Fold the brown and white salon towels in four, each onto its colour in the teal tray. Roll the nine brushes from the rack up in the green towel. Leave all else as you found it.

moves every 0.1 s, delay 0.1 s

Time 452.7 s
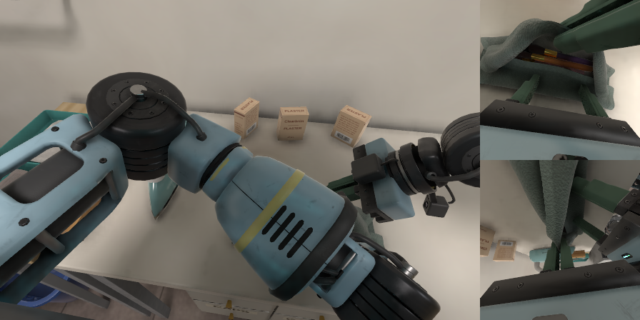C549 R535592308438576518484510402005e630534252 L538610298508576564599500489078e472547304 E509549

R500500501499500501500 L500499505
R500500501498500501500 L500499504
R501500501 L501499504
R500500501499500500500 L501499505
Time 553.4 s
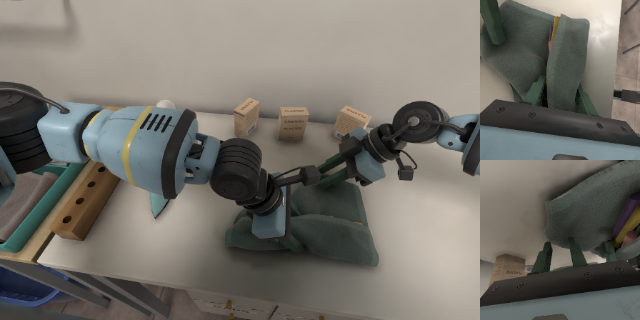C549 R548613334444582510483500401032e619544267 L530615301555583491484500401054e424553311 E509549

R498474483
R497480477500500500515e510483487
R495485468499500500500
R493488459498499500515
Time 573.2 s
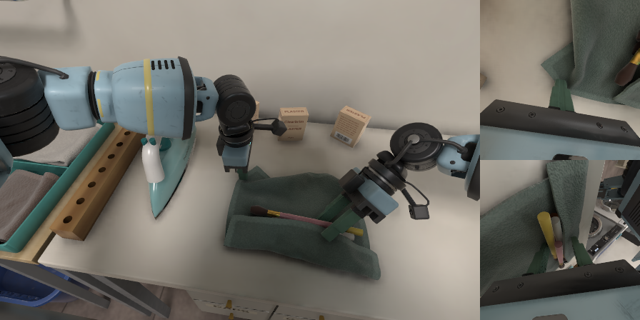C549 R541612302437570467486448416044e621545265 L503617339510599499484500401000e427546312 E509549

hold
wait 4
L501498501500504501500
L502494501500508501500
L504493502500510500500
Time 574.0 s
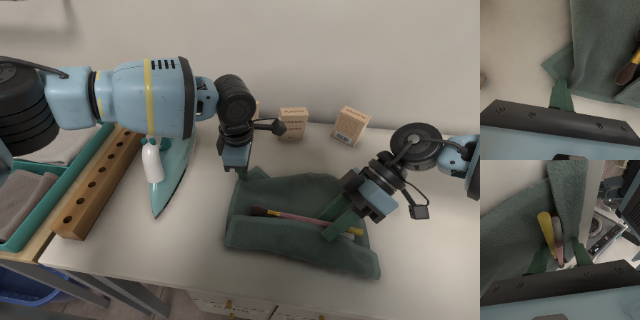C549 R541612302437570467486447416044e621545265 L503617339510600498482500402000e428545312 E509549

L505494503500511500500e506496501
L506497504500513500500e509497501
L508499504500516500500
L511499505500517500500
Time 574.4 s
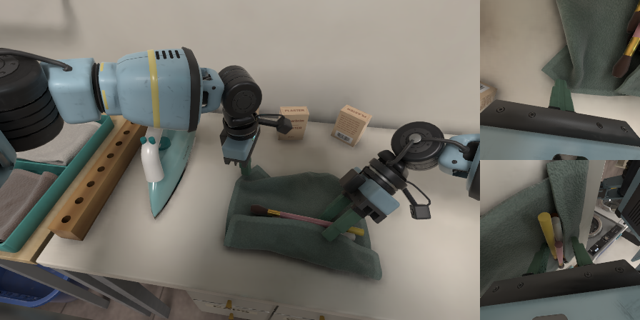C549 R541611301437570466486447416044e622545265 L505614340509600497465500406000e430544312 E509549

L511501506500517500500
L510500506500518500500
L507501504500517500500
L504504502500511500500
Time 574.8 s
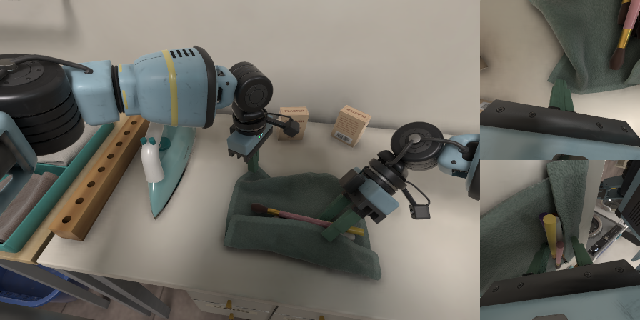C549 R541612301437570466486447416044e621545265 L510614342508600494442500419000e437546312 E509549

L502506501500506500500
L501507500500504500500
L500506501
L499504502501496500500
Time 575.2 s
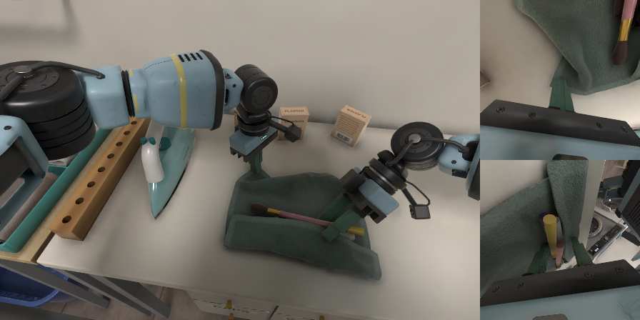C549 R541612302437570466486447416044e622545265 L511616342507600493432499427000e439548312 E509549

L497502503500490500500e497497500
L495502505500487500500
L493502508500486500500
L492502508500486500500
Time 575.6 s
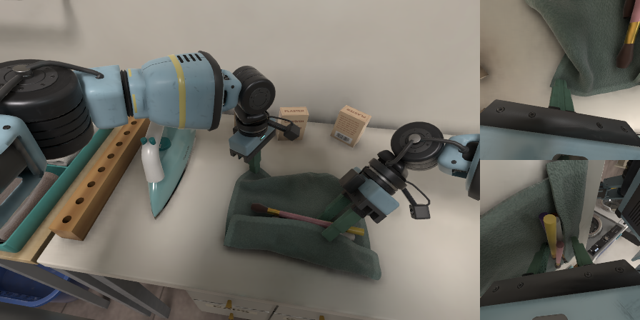C549 R541612302437570467486448416044e621545265 L510617344508600494440500420000e438547313 E509549

L492502507500486500500
L492502506500486500500
L492502506500486500500
L492502505500486500500
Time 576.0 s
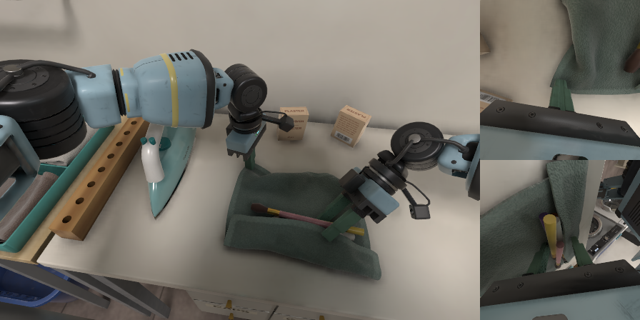C549 R541612302437570467486448416044e621545265 L507617347509599496458500409000e436547313 E509549

L493502504500486500500
L493502504500487500500e495496500
L493502504500487501500
L495502502
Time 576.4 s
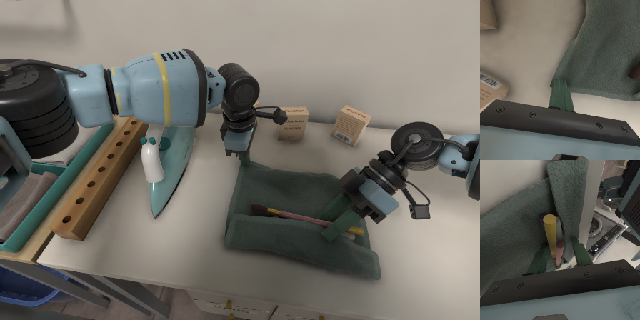C549 R541612302437570467486448416044e621545265 L504617349510599498477500403000e433546313 E509549

L498502500499497500500
hold
hold
hold
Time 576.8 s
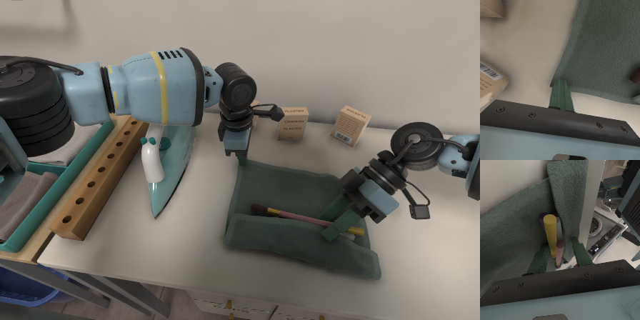C549 R541612302437570467486447416044e621545265 L503617349510599498484500401000e432546313 E509549

L500494497500500499515
L502487495500500498530
L504483492500499497500
L504484489499500496533
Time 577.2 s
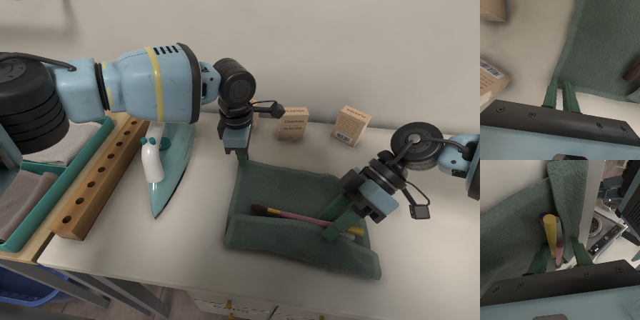C549 R541612302437570466486447416044e622545265 L504613348512599498484500401019e431545312 E509549

L505485484498500494500
L507487479498500492519
L508488472497500490500e480497497
L509488465497500490516
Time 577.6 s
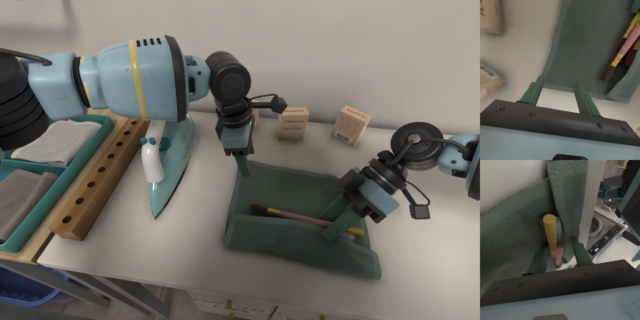C549 R541612302437570466486447416044e621545265 L506607340522597496484500401060e425543312 E509549

L510489461497500490500
L510491461497500490516
L510493464497500490500
L511495466497500491507e488503497
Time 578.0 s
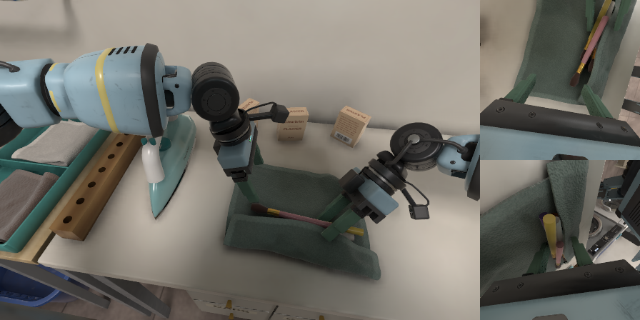C549 R541612302437570467486447416044e621545265 L510603324536593492484498401090e417543310 E509549

L512498470498500492500e493503498
L512501472498500493506e496505499
L512505474498500493500e498508500
L512508477498500493506
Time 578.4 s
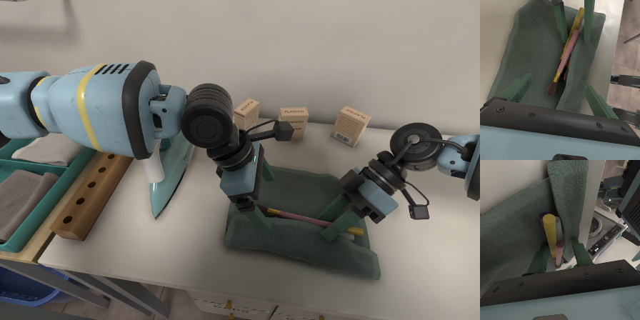C549 R541612302437570467486447416044e621545265 L515602310547588489484497401102e413545310 E509549

L513509482498500493500
L513509487499500494500
L511511491499500497500
L510512495
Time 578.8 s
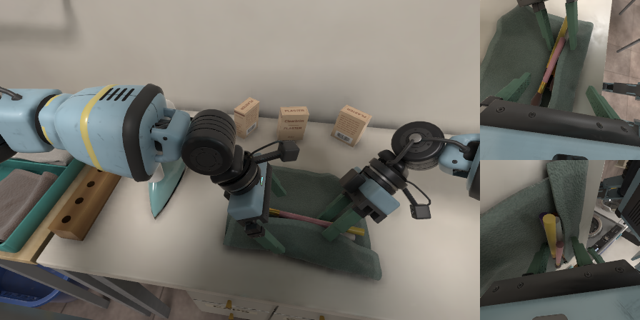C549 R541611301437570467486447416044e622545264 L521605303555583488484496401108e414549310 E509549

L509513498
L508514499
L508515499
L507515499
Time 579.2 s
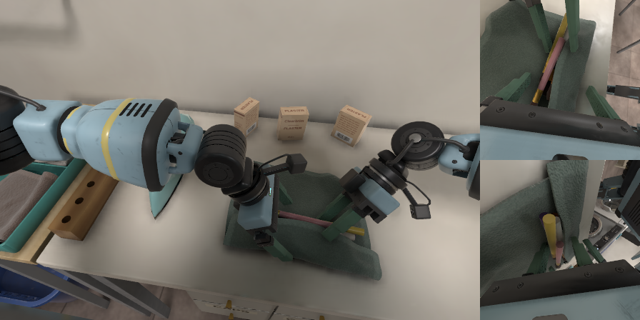C549 R541611301437570467486447416044e622545265 L525611302555583487483496401108e418553310 E509549

L504510499
hold
hold
hold
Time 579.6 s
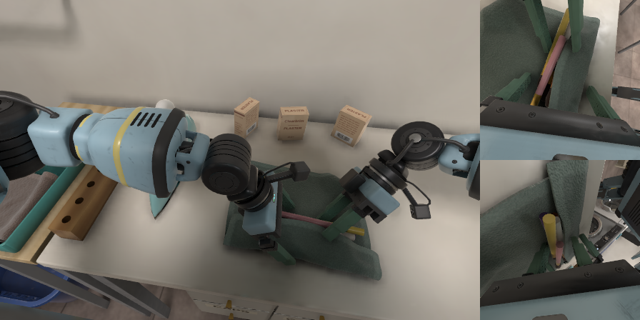C549 R541611301437570467486447416044e622545265 L526615302555583487484496401108e420556310 E509549

R500499501501500500500
R501497502503500499500
R501497504504500499500
R501498505504500500500
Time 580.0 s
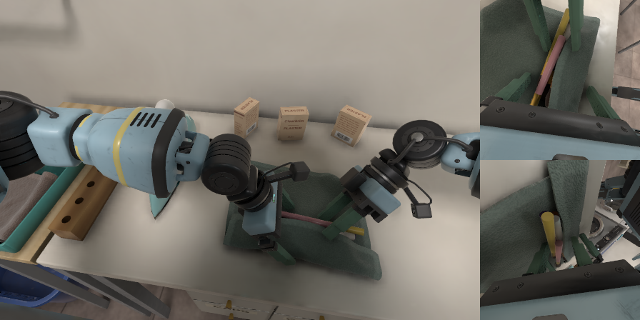C549 R541610302438572469486450415044e622544264 L526615302555583488484496401108e420556310 E509549

R500499506503500500500
R500499508503500499500
R501500511503500499500
R501500513503500500500
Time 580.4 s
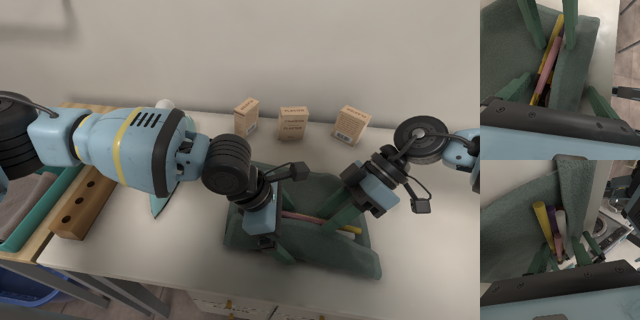C549 R542610305438574472485454412044e622543264 L526615302555583488484496401108e420556310 E509549

R501500513502500500500
R501500511502500499500
R501500509503500499500
R501498507504500500494
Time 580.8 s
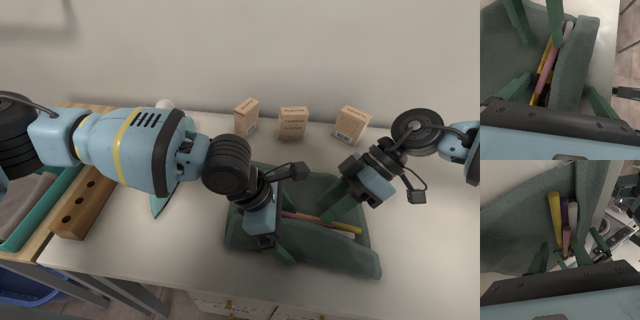C549 R542610310439575475485458411044e620544266 L526615301555583488484496401108e420556310 E509549

R501493501508500499500e505489494
R501487496512500498493
R501484491514500498500
R501487487514500498500
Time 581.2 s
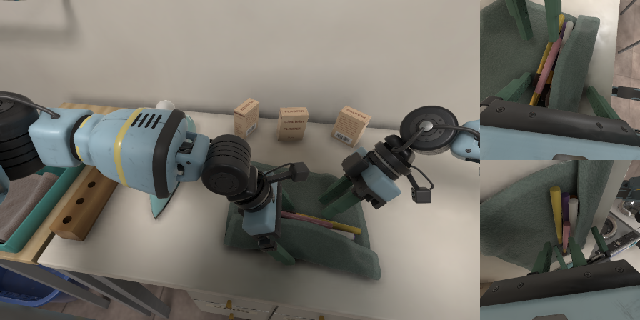C549 R543607310440579485485471406033e622540264 L526615302555583487484496401108e420556310 E509549

R500491487514500498500
R499497488513500498497
R498501488512500498500
R497501487513500498500
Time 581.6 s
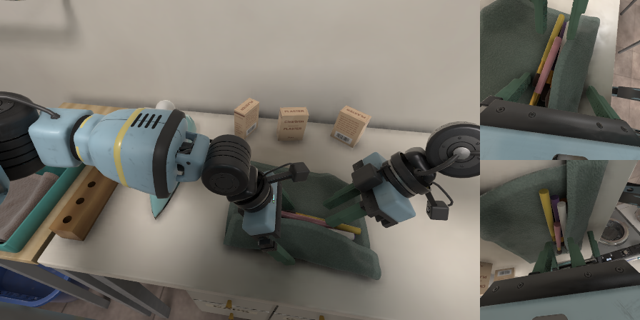C549 R542604305443582502484491402030e628536256 L526615302555583488484496401108e420556310 E509549

R496502486513500498500e505490489
R495501487512500498500
R497500492507500499500
R499500497502500500503
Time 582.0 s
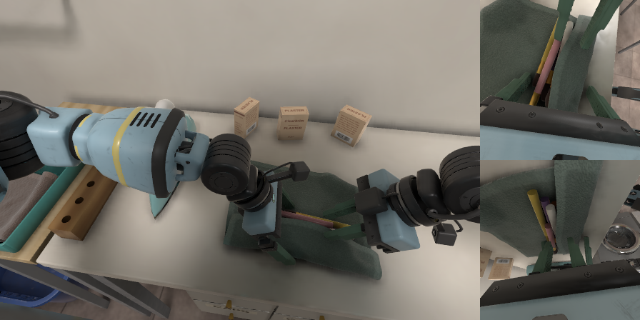C549 R540604299446582517484510402030e630531251 L526614302555583488484496401108e420556310 E509549

R500501500500500500500
R500501500500500500496
R500500500
hold
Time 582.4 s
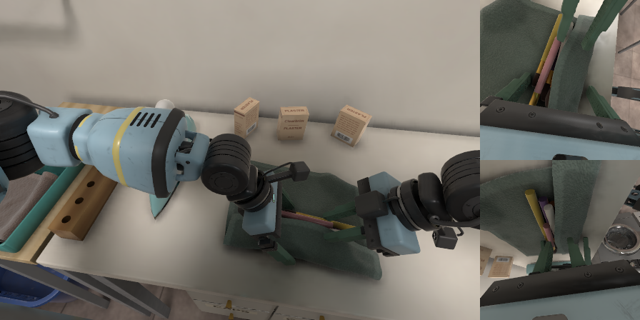C549 R540604299446582518484510402029e631531250 L526615301555583488484496401108e420556310 E509549

hold
R496504499
R493508498501500500500
R491509497502500500503
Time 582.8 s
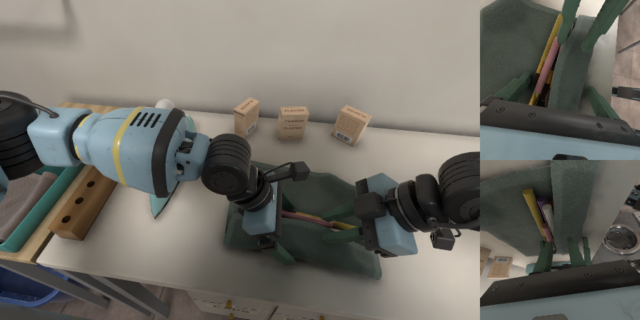C549 R539605299446582518484510402029e630531251 L526615302555583488484496401108e420556310 E509549

R492509496
R495507497501500500495
R498505499
R500505500
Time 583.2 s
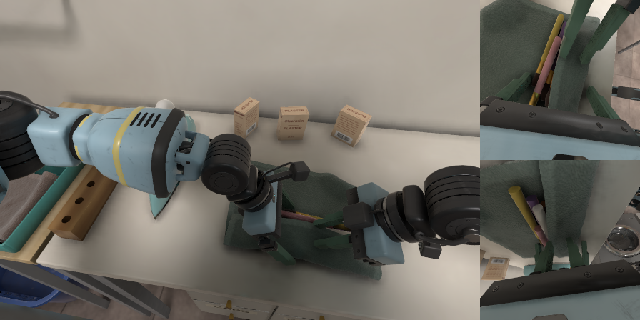C549 R537608297446582520484513402027e629532253 L526615301555583488484496401108e420556310 E509549

R500505500
R500505501
R500505500499500500497
R500504499
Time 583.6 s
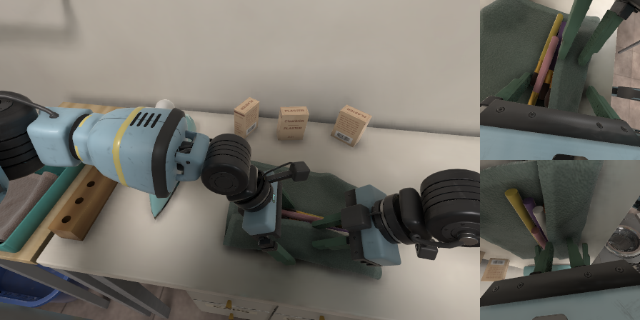C549 R536610298446582520484513402024e629533254 L526615302555583488484496401108e420556310 E509549

R500502498500500500497
hold
R500501498500500499497
R500501498
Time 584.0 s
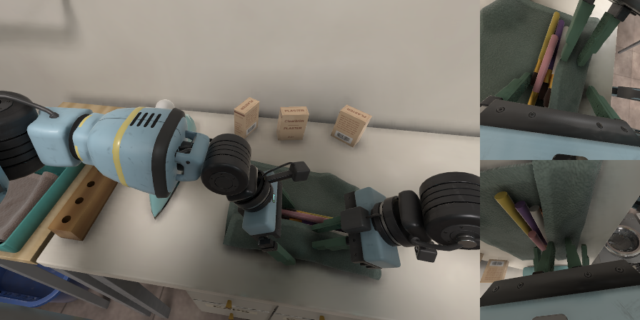C549 R536611297446582519484512402018e629534254 L526615302555583488484496401108e420556310 E509549

R500501498500500500496
hold
R500502499500500500496
R500502498
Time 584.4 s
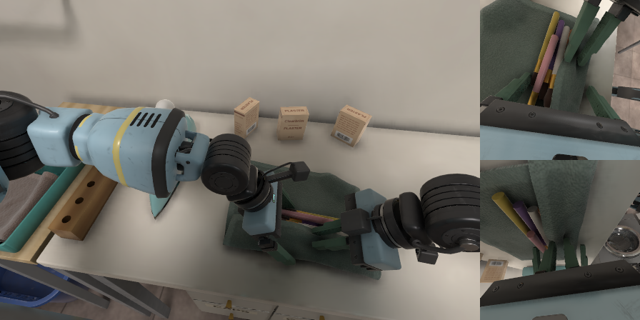C549 R536611296446582520484513402014e629534254 L526615302555583488484496401108e420556310 E509549

R500502498499500500495
R500502498
hold
R500503498500500499494
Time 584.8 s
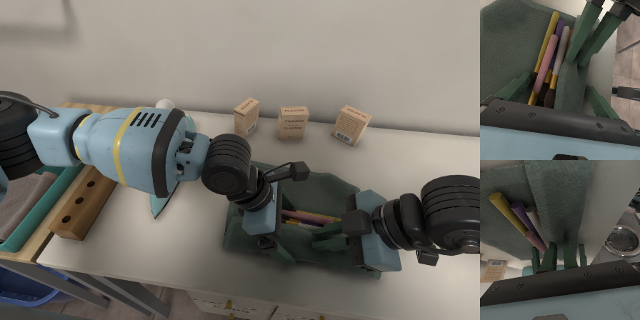C549 R536610296445582519483512402013e629534254 L526615302555583488484496401108e420556310 E509549

hold
hold
R500503499
hold
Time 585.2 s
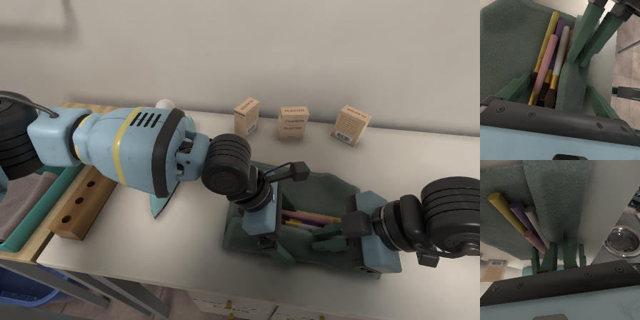C549 R536610295446582520483513402012e629534254 L526615302555583488484496401108e420556310 E509549

hold
hold
hold
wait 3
R500503499
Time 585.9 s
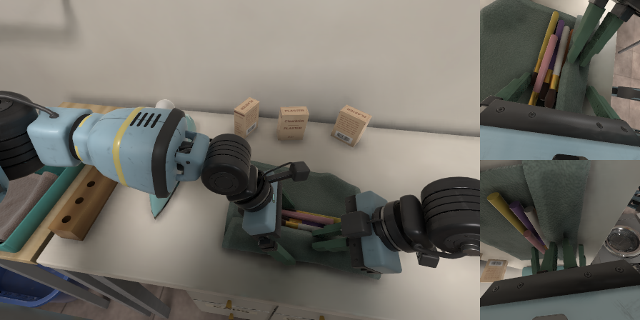C549 R536610295446582520483513402012e629534254 L526615302555583488484496401108e420556310 E509549

hold
hold
hold
hold
hold
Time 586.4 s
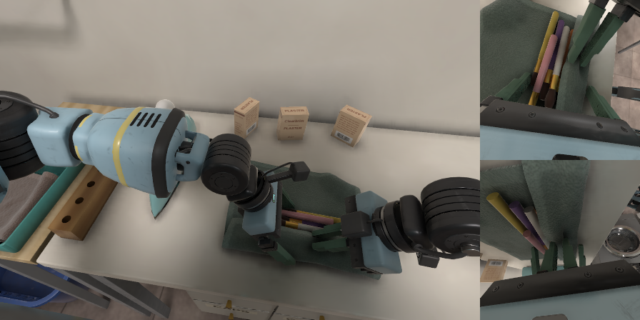C549 R536610295446582520483513402012e629534254 L526615302555583488484496401108e420556310 E509549

R500501499
R500498499
R500497500
R501496501500499500514
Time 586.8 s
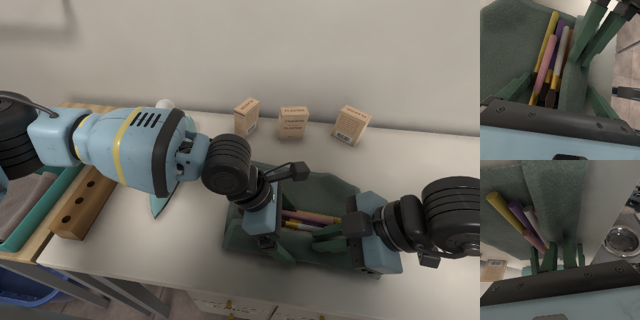C549 R536610295446582519483512402012e629534253 L526615301555583488484496401108e420556310 E509549

R500497501500500500506
hold
R500500500
hold
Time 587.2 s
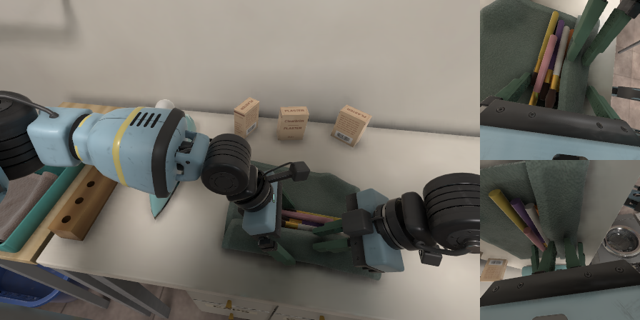C549 R536609295446582519484512402018e629533253 L526615302555583488484496401108e420556310 E509549

hold
hold
hold
R500500500500500500491
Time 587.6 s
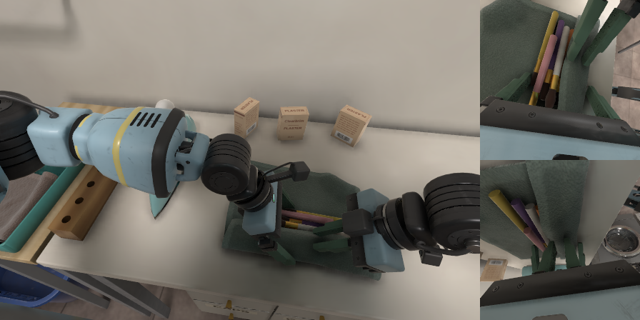C549 R536609295446582519484512402018e629533253 L526615302555583488484496401108e420556310 E509549

hold
hold
hold
hold
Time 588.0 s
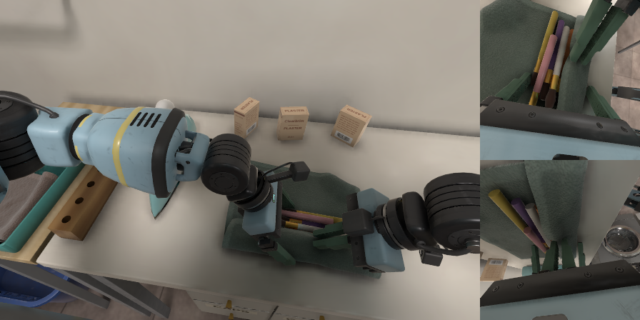C549 R536609295446582519484512402008e629533253 L526615302555583488484496401108e420556310 E509549

hold
hold
hold
hold
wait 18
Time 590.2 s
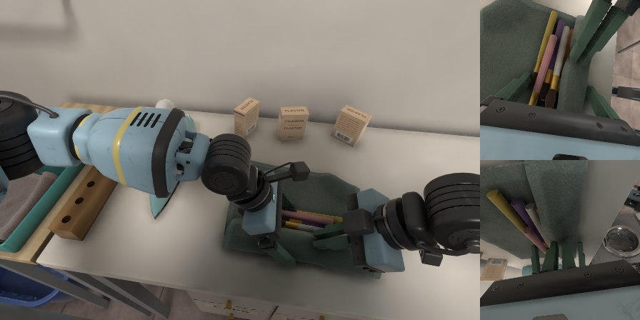C549 R536609295446582519483512402008e629533253 L526615302555583488484496401108e420556310 E509549

hold
hold
hold
hold
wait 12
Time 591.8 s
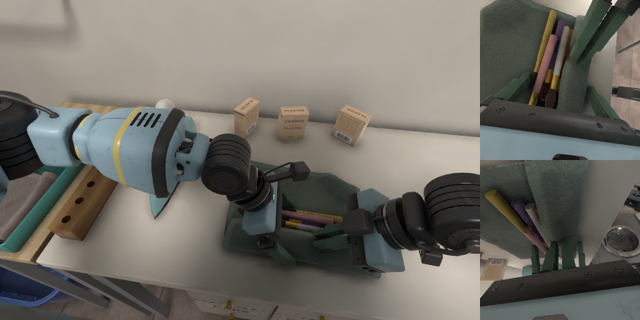C549 R536609295446582519483512402008e629533253 L526615302555583488484496401108e420556310 E509549

hold
hold
hold
hold
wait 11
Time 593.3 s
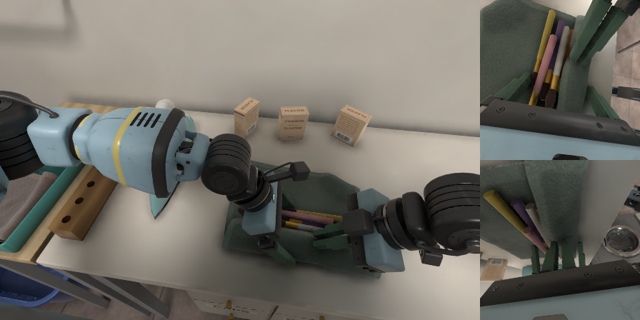C549 R536609295446582519483512402008e629533253 L526615302555583488484496401108e420556310 E509549

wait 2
R499501497498500501500
R499501494496500501500
R499501493495499501500
R499500493494499501495
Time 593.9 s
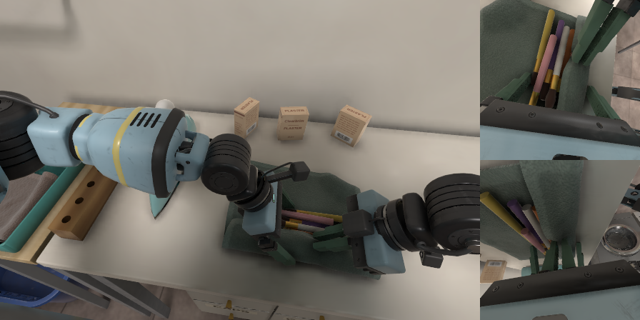C549 R536609294445582517483509402008e629534253 L526615302555583488484496401108e420556310 E509549

R499500493494500501500
R499501493495500500500
R499504494497500500500
R499506496499500500507
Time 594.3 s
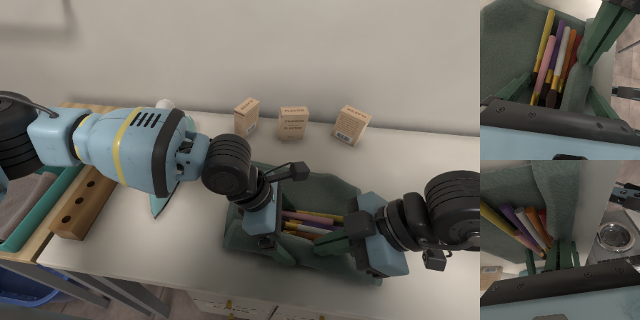C549 R536609291444582511484502401003e630534253 L526615301555583488484496401108e420556310 E509549

hold
R499502499500500500514
hold
R500500499500500500509
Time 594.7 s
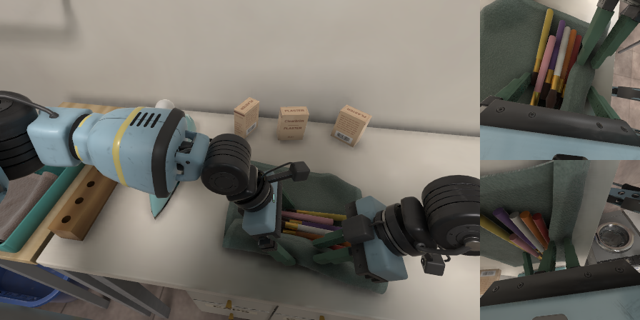C549 R535610290444582510483501401019e629535253 L526615301555583488484496401108e420556310 E509549

R500499498
hold
hold
R500499500
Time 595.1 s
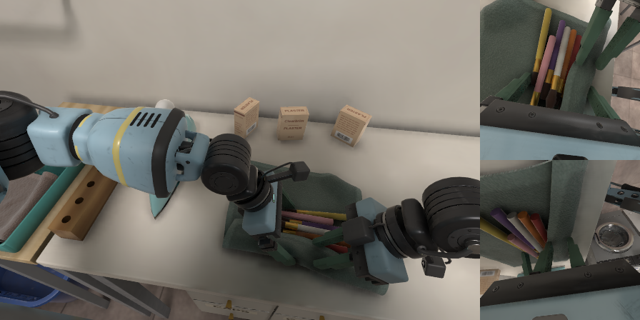C549 R535610289444582510483501401028e630534253 L526615302555583488484496401108e420556310 E509549

hold
R500499500
hold
hold
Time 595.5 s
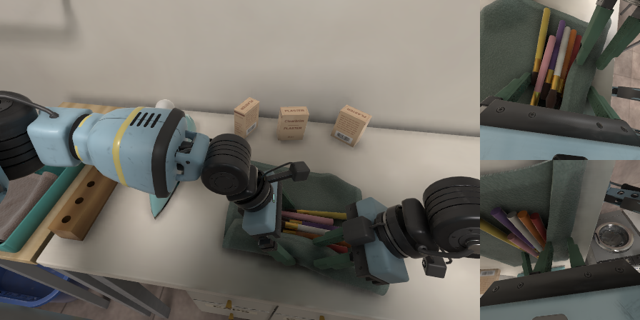C549 R535610289444582510483501401028e630534253 L526615302555583488484496401108e420556310 E509549

hold
hold
R503501499504500499500 L501499500500500500500
R506502498509500498504e508506490 L502499500501500499500
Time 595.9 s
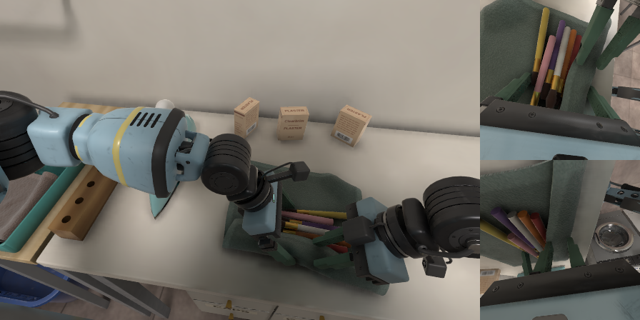C549 R535610289444582510483501401028e630534253 L526615301555583488484496401108e420556310 E509549

R507502497511500498500 L503498500e502495501
R507502497510500499497 L503498500501500500500e503494501
R504502499507500499500 L505498500
R501504499 L506500499
